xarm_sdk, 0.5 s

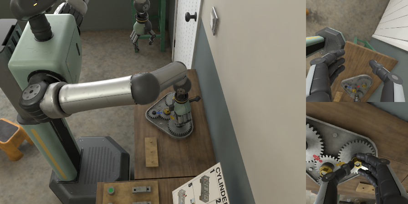R 569 -70 61, 2 -6 -100, 42 -91 7, 15, tips 0 -15 144, 23 8 144, 0 18 147, -23 8 144. L 400 339 192, 0 0 -100, 95 31 0, 60, tips 0 40 145, 23 -38 147, 0 -38 147, -23 -38 147. Base. Camera 432 -778 1093, 1 62 -78, 100 -2 -1
right.set_servo_cartesian([568.7, -69.7, 61.1, 176.2, 0.2, 24.7])
right.set_gripper_position(100)
right.move_thumb(0.0, -14.8, 143.9)
right.move_index(23.0, 8.4, 144.0)
right.move_middle(0.0, 17.7, 147.3)
right.move_ring(-23.0, 7.6, 143.6)
left.set_servo_cartesian([400.2, 339.1, 192.4, -179.8, 0.0, 108.2])
left.set_gripper_position(403)
left.move_thumb(0.0, 39.7, 144.8)
left.move_index(23.0, -37.6, 146.6)
left.move_middle(0.0, -37.7, 146.7)
left.move_ring(-23.0, -38.0, 146.7)
base.move(0.0, 0.0, 0.0)

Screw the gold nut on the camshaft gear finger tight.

right.set_servo_cartesian([569.9, -70.7, 60.3, 176.4, 0.2, -21.0])
right.set_gripper_position(2)
right.move_thumb(0.0, -1.8, 138.9)
right.move_index(23.0, 7.8, 144.0)
right.move_middle(0.0, 4.0, 142.2)
right.move_ring(-23.0, 6.7, 143.6)
left.set_servo_cartesian([400.3, 338.7, 192.4, -179.8, 0.0, 108.2])
left.set_gripper_position(397)
left.move_thumb(0.0, 39.6, 145.0)
left.move_index(23.0, -37.5, 146.2)
left.move_middle(0.0, -37.5, 146.7)
left.move_ring(-23.0, -38.3, 146.8)
base.move(0.0, -0.1, 0.0)
